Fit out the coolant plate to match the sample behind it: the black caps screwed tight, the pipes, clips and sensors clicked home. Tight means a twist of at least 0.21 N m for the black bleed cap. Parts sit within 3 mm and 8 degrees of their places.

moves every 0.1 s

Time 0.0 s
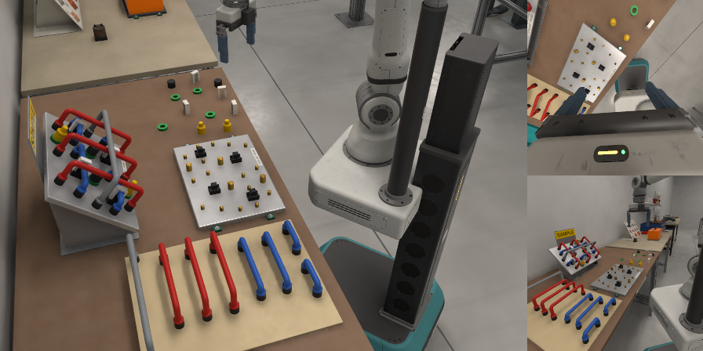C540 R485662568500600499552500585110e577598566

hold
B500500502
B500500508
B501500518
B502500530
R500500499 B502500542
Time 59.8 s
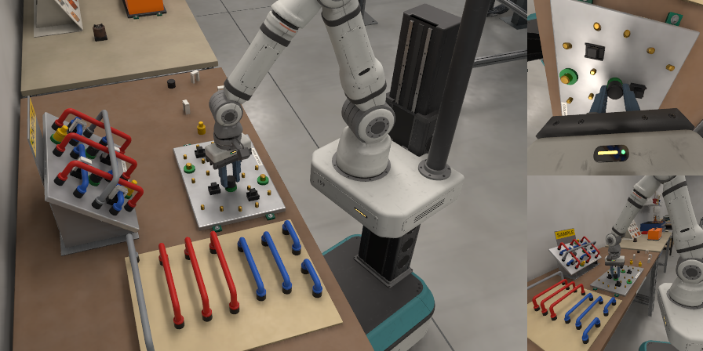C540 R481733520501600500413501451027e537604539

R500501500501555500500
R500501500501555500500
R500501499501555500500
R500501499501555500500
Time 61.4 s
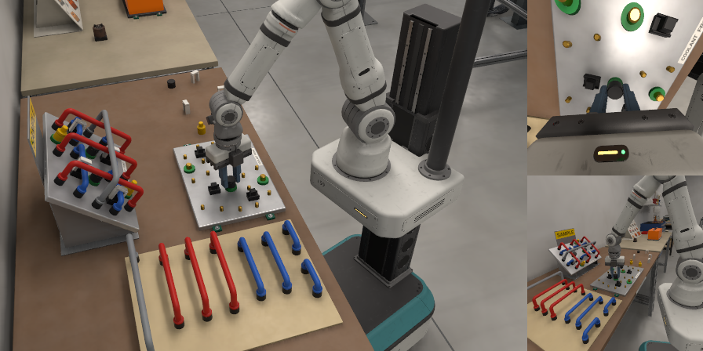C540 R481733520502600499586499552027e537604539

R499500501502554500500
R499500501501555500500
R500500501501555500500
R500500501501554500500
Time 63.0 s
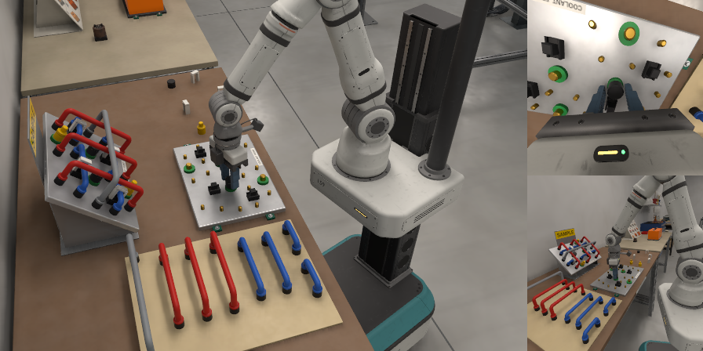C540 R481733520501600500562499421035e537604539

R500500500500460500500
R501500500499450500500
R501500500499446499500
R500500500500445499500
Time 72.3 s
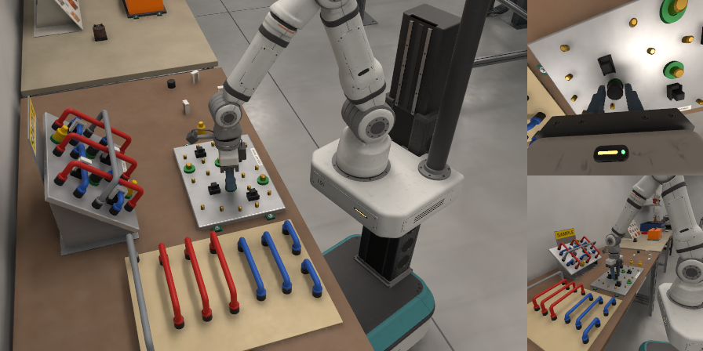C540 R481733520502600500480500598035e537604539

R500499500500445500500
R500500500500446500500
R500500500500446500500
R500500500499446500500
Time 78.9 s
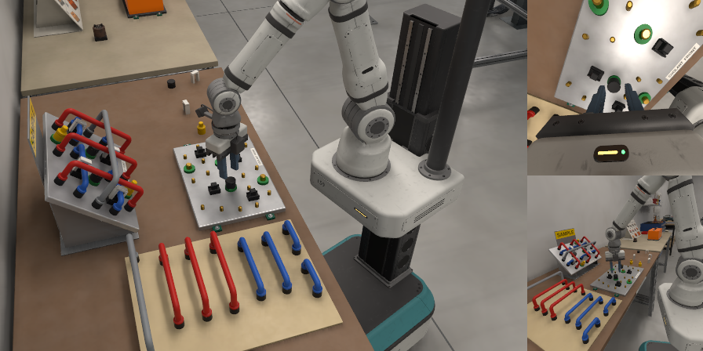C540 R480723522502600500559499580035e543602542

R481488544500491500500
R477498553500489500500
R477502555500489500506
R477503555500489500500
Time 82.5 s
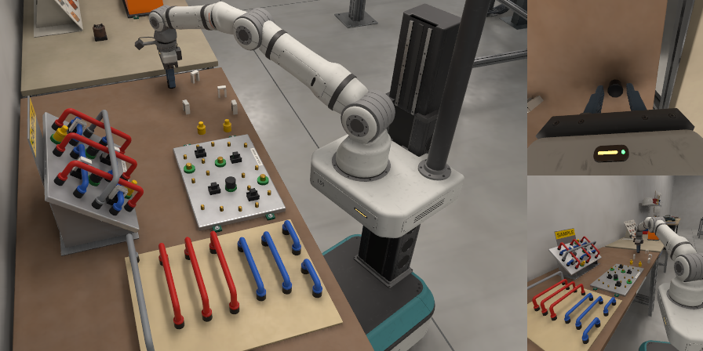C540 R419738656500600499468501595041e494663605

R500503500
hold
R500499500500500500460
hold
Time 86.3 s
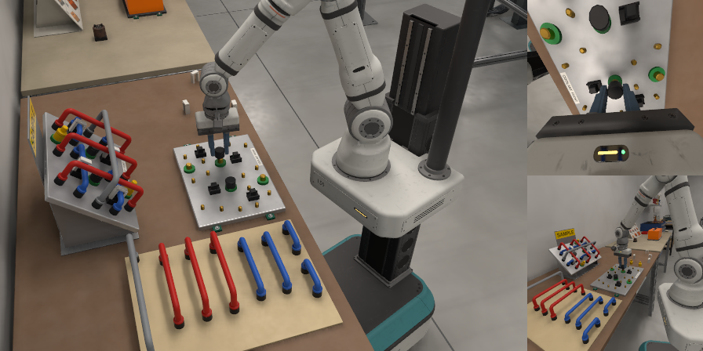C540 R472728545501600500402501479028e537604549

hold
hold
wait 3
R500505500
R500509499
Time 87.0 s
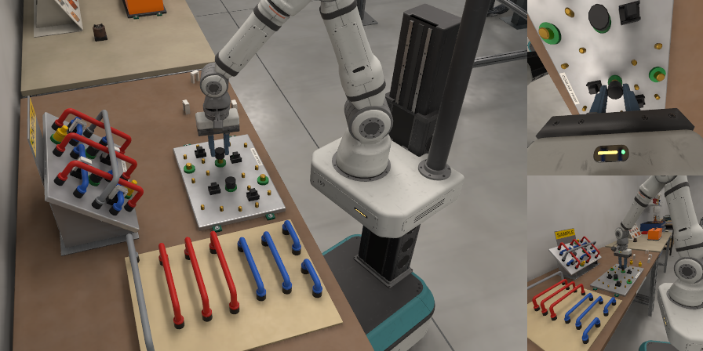C540 R472729545501600500402501479028e536604549

R500511499
R500510500
hold
hold
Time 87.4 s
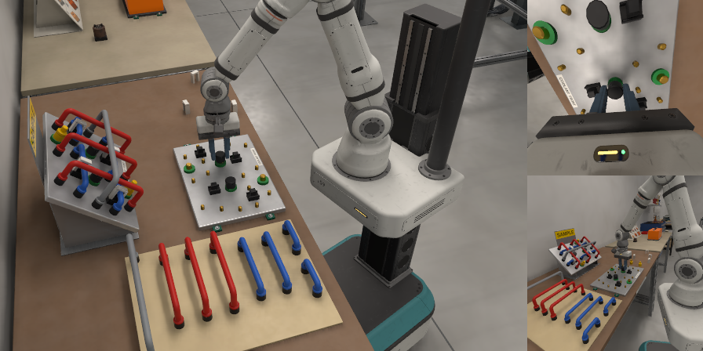C540 R472731545501600500402501479028e534605548

R500503499500507500500
R500503499500517500500
R500503499500533500500
R500503499500547500500
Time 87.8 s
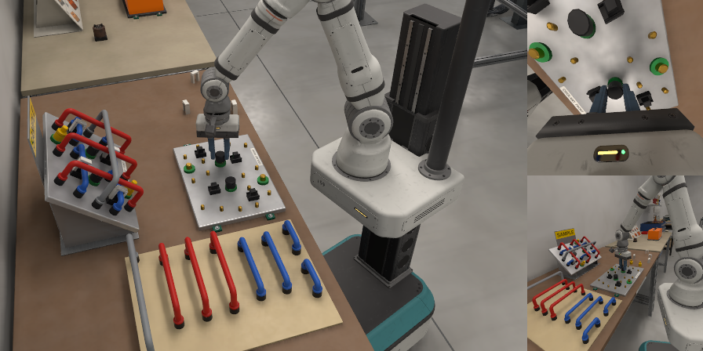C540 R472731545501600500401501511027e534605548

R500503499500554499500
R500503499500556500500
R500503499500556500500
R500503499500556500500
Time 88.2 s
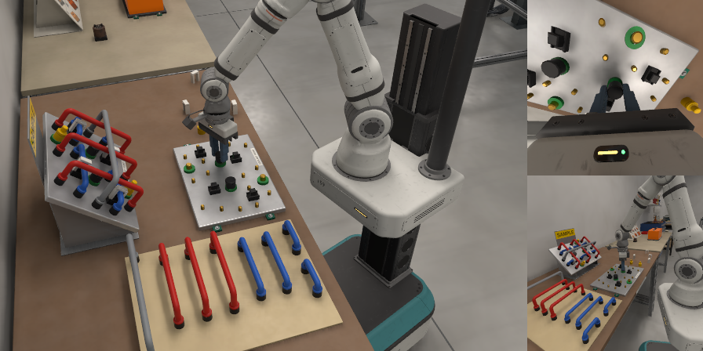C540 R472732545501600500437501578027e534605548

R500503499500556500500
R500503499500556500500
R500503499500556500500
R500503499500555500500
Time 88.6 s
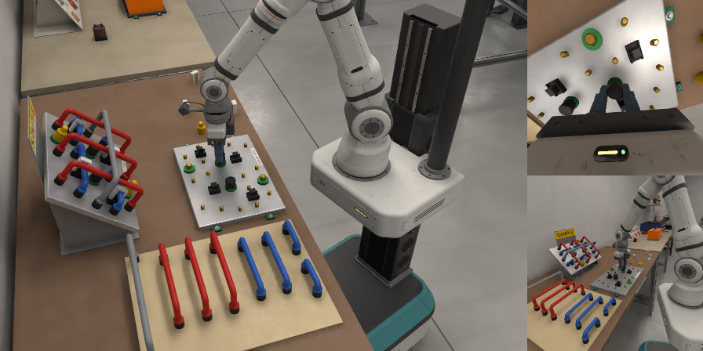C540 R472732546501600500511500599027e534605548

R500503499500555500500
R500503499500556500500
R500503499500556500500
R500502498500556500500
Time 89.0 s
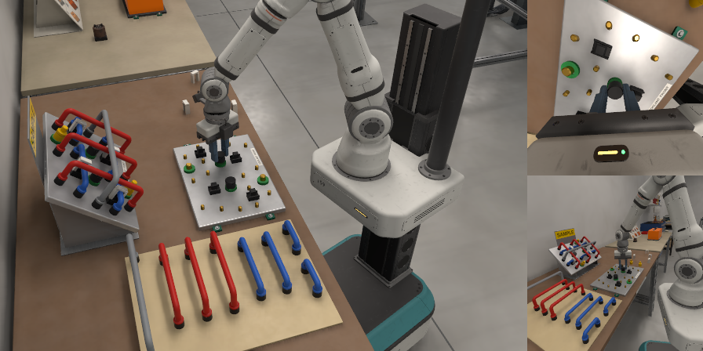C540 R472732546501600499577500563027e534605549

R500502498500556499500
R500502498500556499500
R500502498501556500500
R500502498501556500500
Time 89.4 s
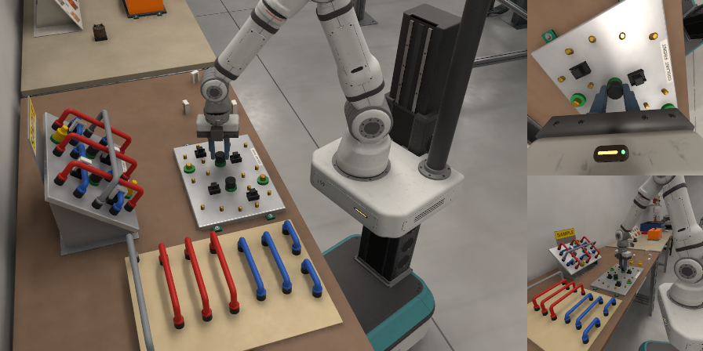C540 R472732546501600500599499490027e534605549

R500502498500556500500
R500502498500555500500
R499502498500555500500
R499502498500554500500
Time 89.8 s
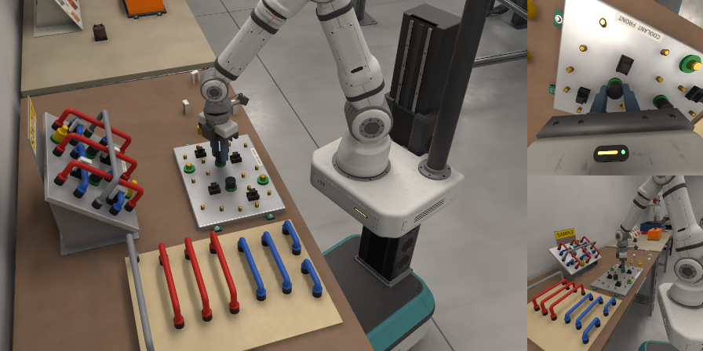C540 R472732546501600500564499423027e533605548

R499502498500543500500
R499502498500529500510
R499502498500515500508
R499502499500506500500
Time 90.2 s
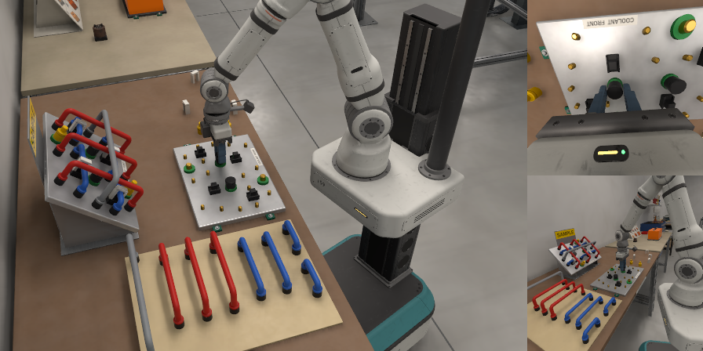C540 R472732545501600500533499405034e533605548

hold
R500500500500499500500
R500499500500493500500
R500499501500483500500
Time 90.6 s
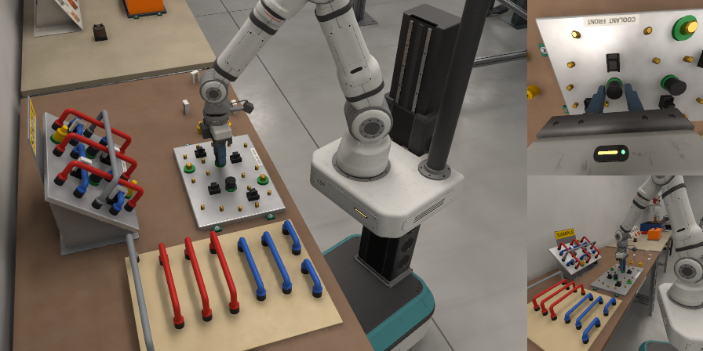C540 R472732545502600500538500408035e533605548

R500500501499467500500
R500500501499454500500
R500500500499447500500
R500500500500446500500
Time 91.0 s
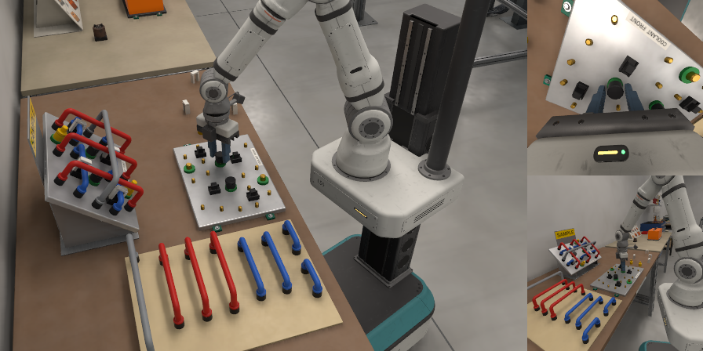C540 R472732546501600500586499450035e533605549

R500500500500446500500
R500500500499446500500
R500500500499445500500
R500500500500445500500
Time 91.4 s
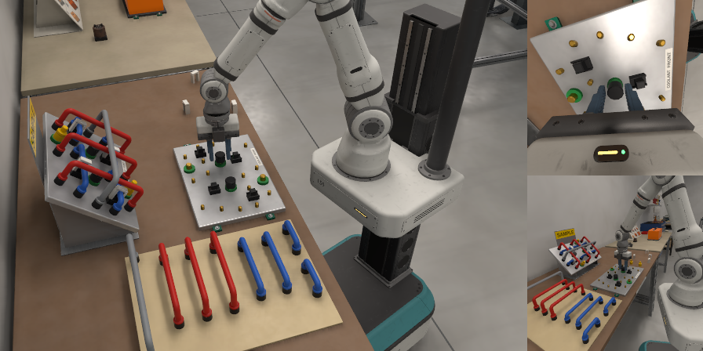C540 R472732546501600500597499525035e533605549

R500500500500446500500
R500500500499446500500
R500500501499446500500
R500499500500445500500
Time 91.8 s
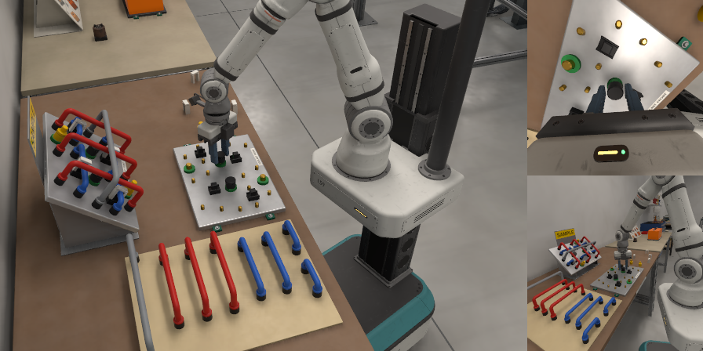C540 R472732546501600499552500585035e533605549

R500499500500445500500
R500500500500446500500
R500500500500446500500
R500500500500445500500
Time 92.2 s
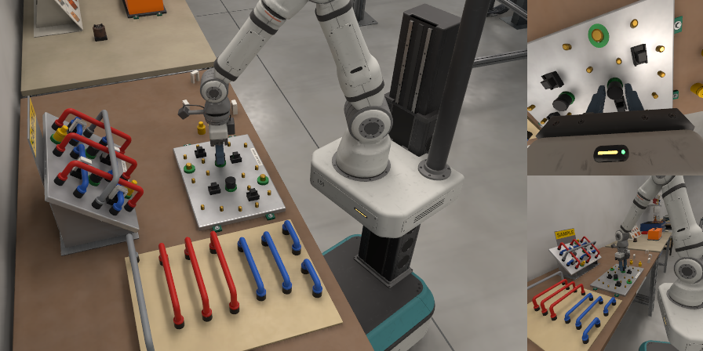C540 R472732546501600500477500597035e533605549

R500500500500445500500
R500500500499446500500
R500500500499446500500
R500500500500446500500
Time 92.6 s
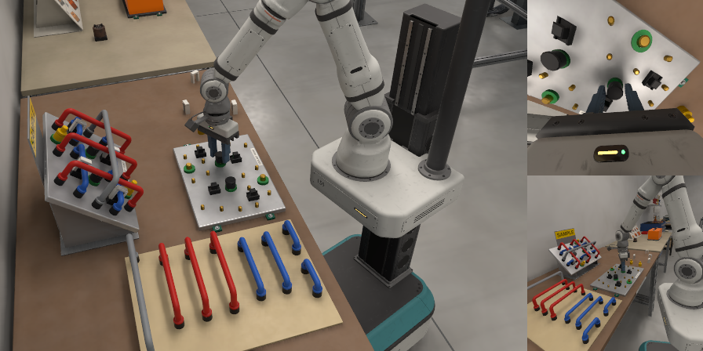C540 R472732546501600499416501554035e533605549

R500500500500445500500
R500500500500445500500
R500500500500446500500
R500500500500446500500
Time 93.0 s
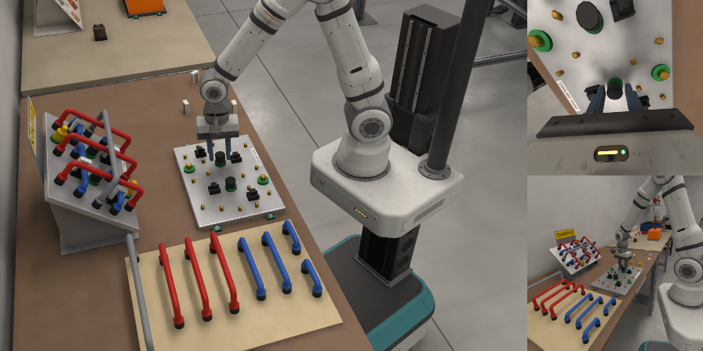C540 R472732546501600500402501480035e533605549

R500500500500446500500
R500499500499446500500
R500499500499445500500
R500500500500447500500
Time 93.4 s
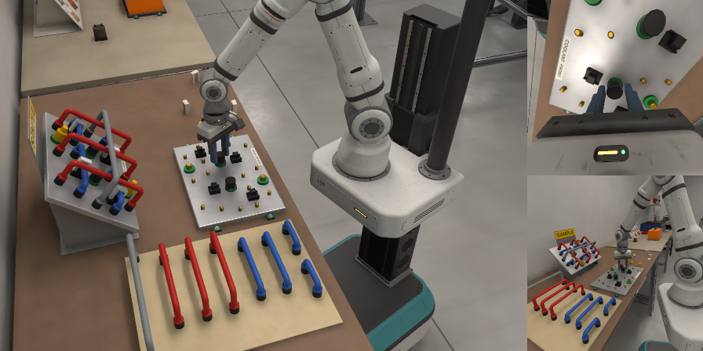C540 R472732546501600499445500417035e533605549

R500500500500458500500
R500500500500472500500
R500500501500486500500
R501500500500495500500
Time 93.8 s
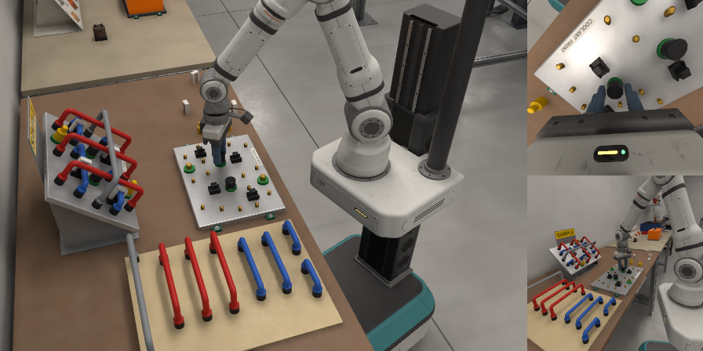C540 R472732546501600500477500403035e533605548

hold
hold
R499500500500500500465
hold
hold
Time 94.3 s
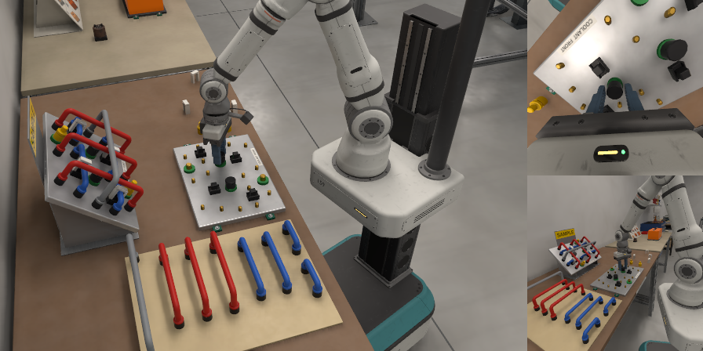C540 R472732545501600500477500403032e533605548

hold
hold
hold
R501500500500502500500
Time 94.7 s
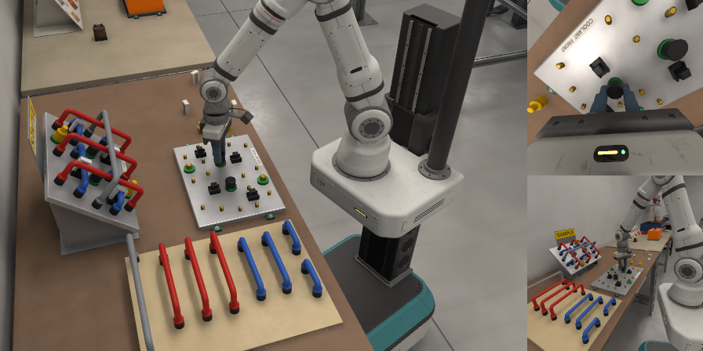C540 R472732546501600500477500403027e533605548

R501500500500508500500
R501501500500517500500
R501501500500533500500
R500501500500546500500
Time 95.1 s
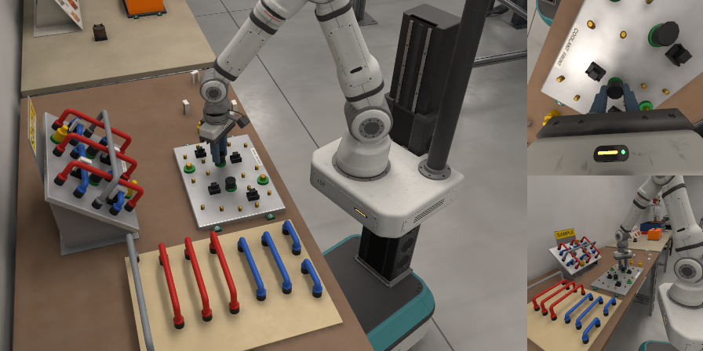C540 R472732546501600500446500416027e533605549

R500501499500553500500
R500501499501555500500
R500501499501555500500
R500501499501555500500
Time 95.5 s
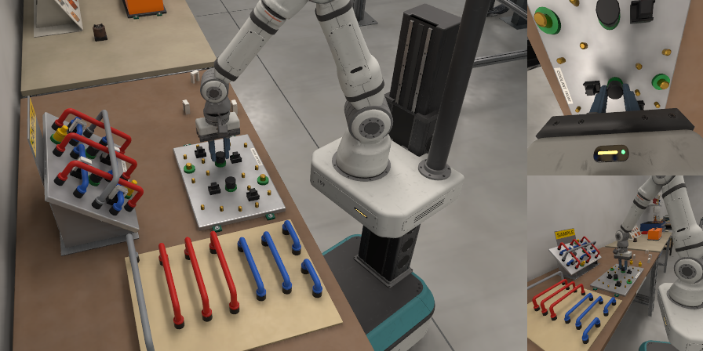C540 R472732546501600500403501476027e533605549

R500501499500555500500
R500501499500555500500
R500501499500555500500
R499501499500555500500
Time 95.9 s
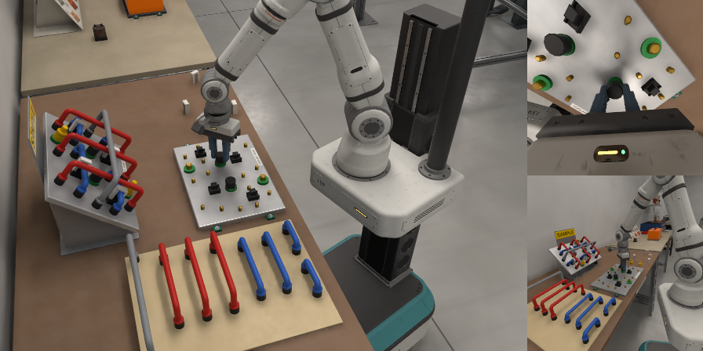C540 R472733546501600500414501551027e533605549

R499501499500556500500
R499500499500556500500
R499500499500555500500
R499500499500555500500
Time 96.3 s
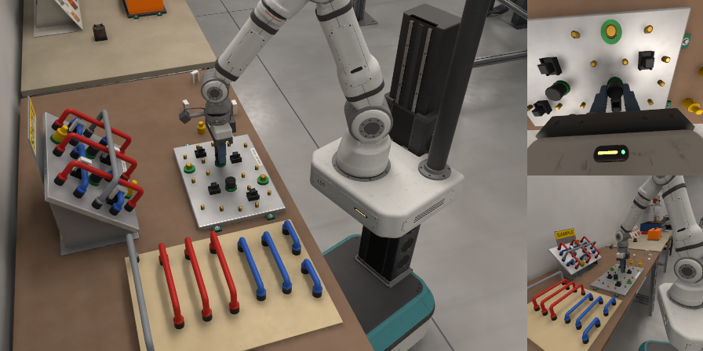C540 R472733546501600500475501597027e533605549

R499500500500555500500
R498500500500555500500
R498500500501555499500
R498500500501555500500
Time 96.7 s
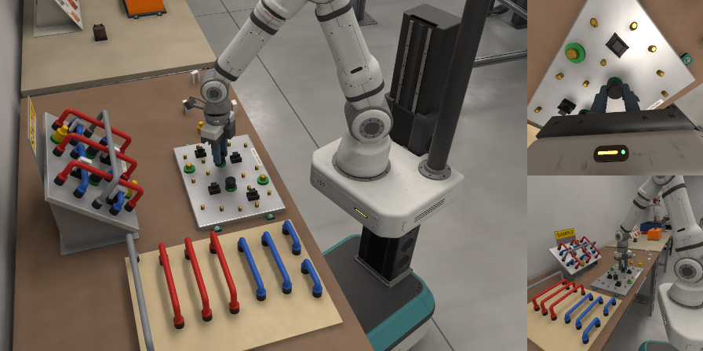C540 R472733545502600499550500587027e533605549

R499500500501555500500
R499500501501555500500
R499500501501555500500
R499500501501555500500
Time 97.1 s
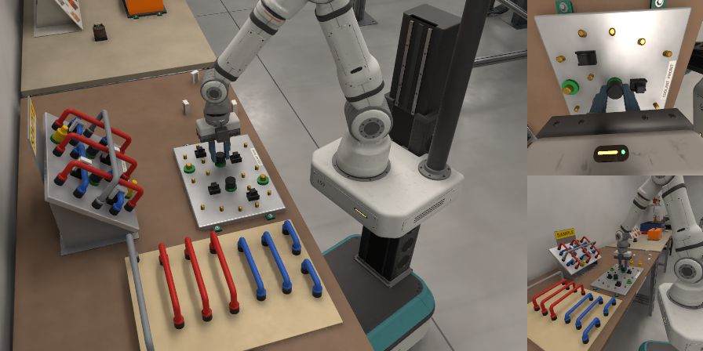C540 R472733545501600499596499526027e533605549

R499500501501555500500
R499500501501554500500
R500500501501554500500
R500500501501554499500
